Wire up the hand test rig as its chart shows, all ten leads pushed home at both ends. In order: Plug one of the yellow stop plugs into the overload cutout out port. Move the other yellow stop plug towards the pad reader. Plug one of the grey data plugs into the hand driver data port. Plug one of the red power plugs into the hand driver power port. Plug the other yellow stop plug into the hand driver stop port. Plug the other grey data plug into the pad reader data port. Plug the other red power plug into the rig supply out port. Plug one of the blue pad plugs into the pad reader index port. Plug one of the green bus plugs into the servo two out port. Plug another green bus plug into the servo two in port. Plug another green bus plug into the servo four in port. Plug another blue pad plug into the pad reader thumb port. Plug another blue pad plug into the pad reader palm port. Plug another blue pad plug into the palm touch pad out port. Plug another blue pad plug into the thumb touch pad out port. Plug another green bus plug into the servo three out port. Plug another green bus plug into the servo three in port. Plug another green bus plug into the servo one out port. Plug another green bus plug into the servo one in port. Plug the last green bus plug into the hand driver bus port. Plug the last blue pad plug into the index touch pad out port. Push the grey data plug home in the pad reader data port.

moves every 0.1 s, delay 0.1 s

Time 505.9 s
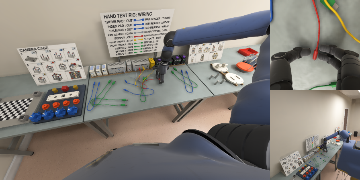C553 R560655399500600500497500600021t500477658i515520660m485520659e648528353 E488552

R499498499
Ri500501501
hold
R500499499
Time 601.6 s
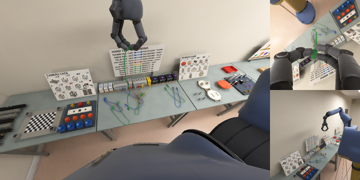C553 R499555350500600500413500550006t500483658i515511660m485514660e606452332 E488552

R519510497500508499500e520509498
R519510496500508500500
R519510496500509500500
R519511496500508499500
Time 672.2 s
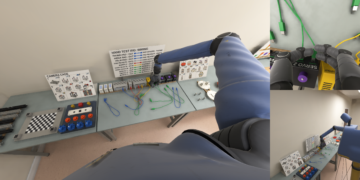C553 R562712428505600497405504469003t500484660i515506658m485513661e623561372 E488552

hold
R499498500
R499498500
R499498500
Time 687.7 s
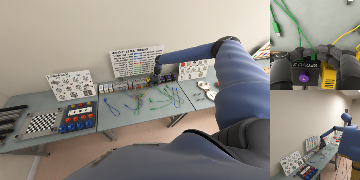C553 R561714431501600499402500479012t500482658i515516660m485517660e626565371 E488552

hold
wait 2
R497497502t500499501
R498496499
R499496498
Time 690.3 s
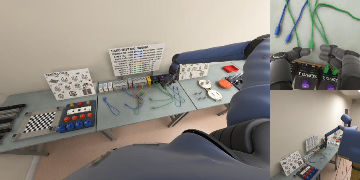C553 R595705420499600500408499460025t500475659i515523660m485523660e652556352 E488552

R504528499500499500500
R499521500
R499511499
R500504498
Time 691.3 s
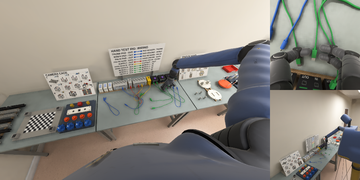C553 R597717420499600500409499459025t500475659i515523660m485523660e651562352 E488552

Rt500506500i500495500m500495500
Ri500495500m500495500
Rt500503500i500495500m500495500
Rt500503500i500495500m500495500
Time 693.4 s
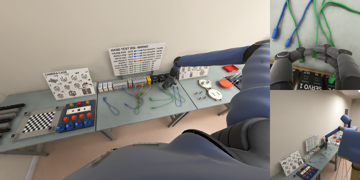C553 R598709420499600500409499459003t500485659i515506657m485514661e655560349 E488552

R514477503500501500500
R521484506500503499500
R527488508501504500500
R529490509501503500500
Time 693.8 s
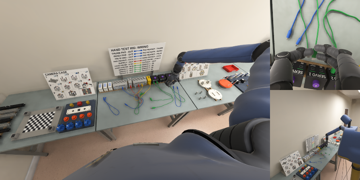C553 R605700422499600501408500461003t500485659i515506657m485514661e659556345 E488552

R531492509500503500500e504498495
R531493510500504500500
R530494510501504499500
R529496509501503499500
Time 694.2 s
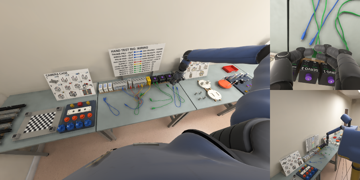C553 R618699427499600501406499466003t500485659i515506657m485514661e662558341 E488552

R527498512501502500500
R526505514t500506497i500499500m500490495
R518512515e487507514
R509516518
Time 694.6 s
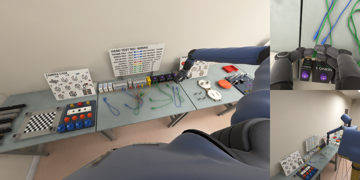C553 R631700433499600502405499469003t500485659i515506657m485514661e663559341 E488552

R500516519
R496516517
R495509514
R497503509
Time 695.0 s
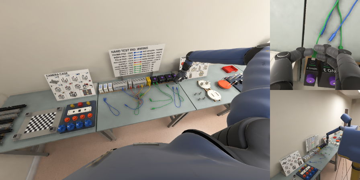C553 R633709441499600502405499469003t500485659i515505657m485514661e655564348 E488552

R499499504
hold
hold
hold
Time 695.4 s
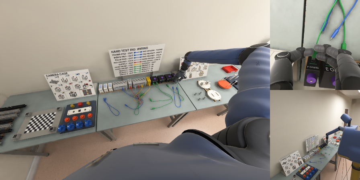C553 R632710444499600502405500469003t500485659i515505657m485514661e653565350 E488552

hold
R498497500
R498496501t500506497
hold
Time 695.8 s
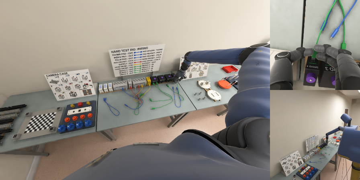C553 R632710444499600502405500469003t500485659i515505657m485514661e653565350 E488552

hold
hold
hold
hold
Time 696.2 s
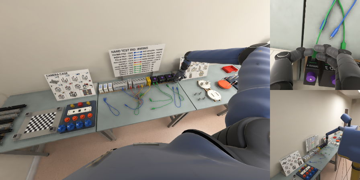C553 R632710445499600502405500469003t500485659i515505657m485514661e653565351 E488552

hold
hold
hold
hold
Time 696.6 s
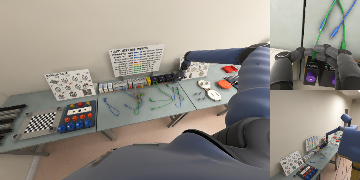C553 R632710445499600502405500469003t500485659i515505657m485514661e653565350 E488552

hold
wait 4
R500498498
hold
R500498499
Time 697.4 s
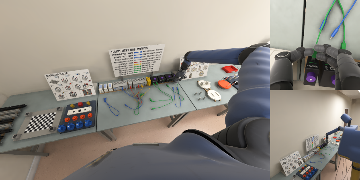C553 R632710444499600502405500469003t500485659i515505657m485514661e653565350 E488552

hold
hold
hold
hold
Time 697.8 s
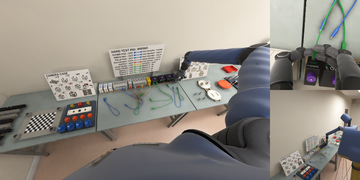C553 R632710444499600502405500469003t500485659i515505657m485514661e653565350 E488552

hold
hold
hold
Rt500506497m500490494
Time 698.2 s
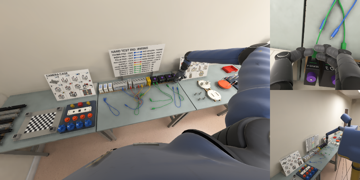C553 R632710444499600502405500469003t500485659i515505657m485514661e653565350 E488552

R499498500
hold
R499497500
R499497500
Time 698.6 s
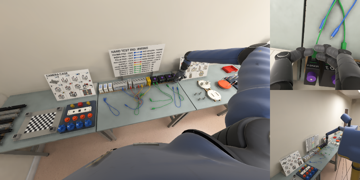C553 R632710445499600502405500469003t500484660i515505657m485514660e652565351 E488552

R499497501
R499498501
R499498501
R499498501
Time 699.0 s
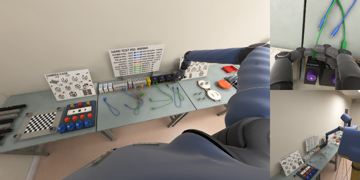C553 R632710446499600502405500469003t500484660i515505657m485514660e652565351 E488552

R499498502
R499498502
R499498498
hold
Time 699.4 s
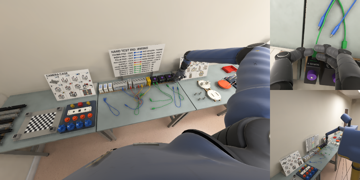C553 R632710447499600502405500469003t500484660i515505657m485514660e651566352 E488552

hold
hold
hold
hold
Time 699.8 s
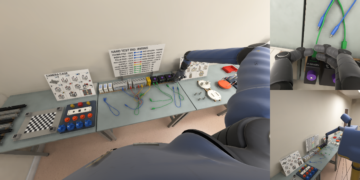C553 R632710446499600502405500469003t500484660i515505657m485514660e652566351 E488552

R500498499t500508495i500498499m500488493
R500498500t500511494i500496498m500486492
R499498501
R499498502t500512493i500497498m500485491
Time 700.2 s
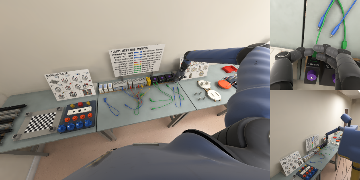C553 R632710446499600502405500469001t500485660i515503656m485514661e651566352 E488552

R498498502t500512493i500498499m500484491
R498498502
R499497502
hold
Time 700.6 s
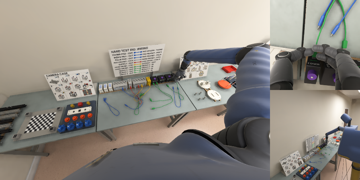C553 R632710447499600502405500469000t500485660i515501655m485515661e651566352 E488552

hold
hold
hold
hold
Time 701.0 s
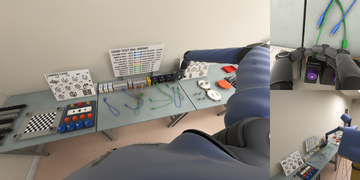C553 R632710447499600502405500469000t500485660i515501655m485515661e651566353 E488552

R499498499t500509495m500486493
R499498498t500504498m500495497
Rt500499500i500501500m500501500
R499498497t500498500i500502500m500502500
R500498495t500496500i500504500m500504500
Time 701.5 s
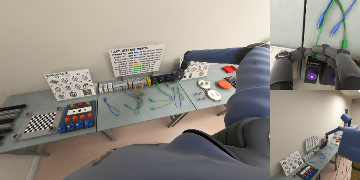C553 R632710447499600502405500469000t500485660i515501655m485515661e651566352 E488552

R501498492500501500500t500495500i500510502m500505500
R501498491499506499500t500498499i500511503m500501499
R500498491498511499500i500510504
R496499494t500501499i500506503
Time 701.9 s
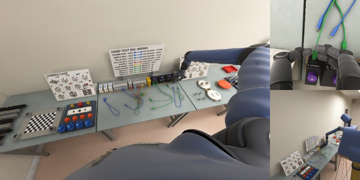C553 R633710444500600502404500473011t500481660i515510657m485519661e652566351 E488552

R494499497499502500500i500504502m500499500
R494498498m500499500
hold
hold
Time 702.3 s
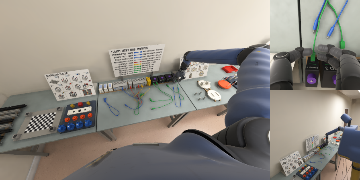C553 R631710443500600500402500479012t500482659i515516660m485517660e652566351 E488552

hold
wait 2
R499498500
R499499501
R499499501
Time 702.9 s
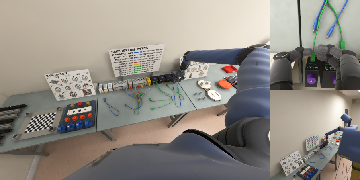C553 R631710443500600500402500479012t500482659i515516660m485517660e652566351 E488552

R500498501
R500498501
R498498501
R498497502
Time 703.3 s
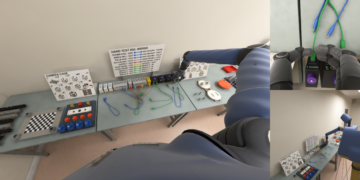C553 R631711444500600500402500479012t500482659i515516660m485517660e651567352 E488552

R498497503t500501500
hold
R497498503
R497497504t500501499
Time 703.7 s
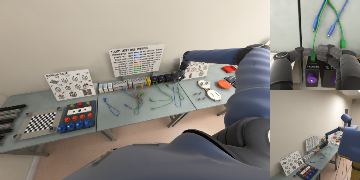C553 R631710445500600500402500479012t500482659i515516660m485517660e651567352 E488552

R497497504
R496497505
hold
R496497504
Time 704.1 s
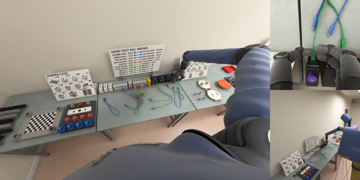C553 R631710446500600500402500479012t500482659i515516660m485517660e650567353 E488552

R497497504
Rt500501500
hold
hold
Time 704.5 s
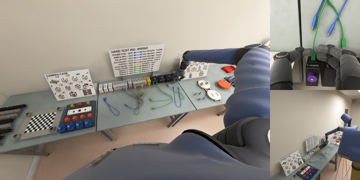C553 R631710446500600500402500479012t500482658i515516660m485517660e649567354 E488552

hold
R497497501
R497497499
R498496497
R500494496
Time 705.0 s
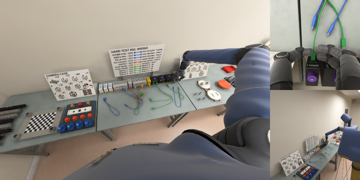C553 R631710445500600500402500479012t500482659i515516660m485517660e650567353 E488552

R501490495
R501488494
R500491496
Rt500499500
